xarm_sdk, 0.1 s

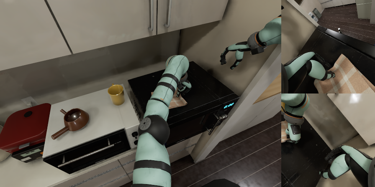R 470 -324 172, 0 0 -100, 100 9 0, 30, tips 13 18 104, 18 60 105, 3 60 105. L 513 -137 15, 8 27 -96, 6 96 27, 0, tips 12 -30 106, 18 -42 106, 3 -43 105. Camera 149 180 507, 67 -20 -71, -35 -93 -7
right.set_servo_cartesian([470.4, -324.0, 171.7, 179.9, 0.2, 94.9])
right.set_gripper_position(317)
right.move_thumb(12.9, 17.7, 104.3)
right.move_index(17.8, 60.4, 105.5)
right.move_middle(3.0, 60.2, 105.2)
left.set_servo_cartesian([512.9, -137.0, 14.5, 164.1, 3.7, 175.5])
left.set_gripper_position(2)
left.move_thumb(12.0, -29.6, 105.5)
left.move_index(18.1, -42.2, 105.5)
left.move_middle(3.2, -42.6, 105.4)

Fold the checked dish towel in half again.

right.set_servo_cartesian([470.7, -323.9, 171.5, 179.9, 0.2, 94.9])
right.move_thumb(12.9, 17.8, 104.2)
left.set_servo_cartesian([512.3, -141.6, 13.5, 163.9, 4.3, 175.5])
left.set_gripper_position(0)
left.move_thumb(13.1, -42.4, 101.6)
left.move_index(17.6, -36.8, 103.2)
left.move_middle(3.6, -39.2, 103.8)
